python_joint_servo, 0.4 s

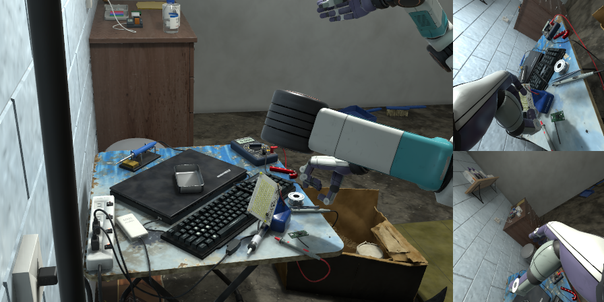R joints 122 51 -56 120 49 -100 146, 638 -193 1051, 82 48 -32, 45 -88 -16, 93, tips 15 -10 122, 21 103 119, 4 105 123, -13 105 119, -28 101 98. L joints 124 23 -116 139 -141 101 -80, 507 52 653, 28 34 -90, -95 24 -21, 16, tips 17 -23 104, 17 -72 105, 6 -36 87, -8 -31 78, -18 -33 70. Torso joints 85. Camera 104 1036 1256, 50 -75 -43, -83 -56 3
right.servo_j([2.137, 0.889, -0.984, 2.091, 0.862, -1.738, 2.553])
right.gripper.move(0.093)
right.move_thumb(0.015, -0.010, 0.122)
right.move_index(0.021, 0.103, 0.119)
right.move_middle(0.004, 0.105, 0.123)
right.move_ring(-0.013, 0.105, 0.119)
right.move_little(-0.028, 0.101, 0.098)
left.servo_j([2.165, 0.393, -2.025, 2.419, -2.461, 1.760, -1.396])
left.gripper.move(0.016)
left.move_thumb(0.017, -0.023, 0.104)
left.move_index(0.017, -0.072, 0.105)
left.move_middle(0.006, -0.036, 0.087)
left.move_ring(-0.008, -0.031, 0.078)
left.move_little(-0.018, -0.033, 0.070)
torso.move(0.085)

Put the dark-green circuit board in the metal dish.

left.servo_j([2.132, 0.269, -2.199, 2.392, -2.597, 1.812, -1.461])
left.gripper.move(0.017)
left.move_index(0.016, -0.072, 0.105)
left.move_ring(-0.009, -0.031, 0.078)
left.move_little(-0.018, -0.033, 0.071)
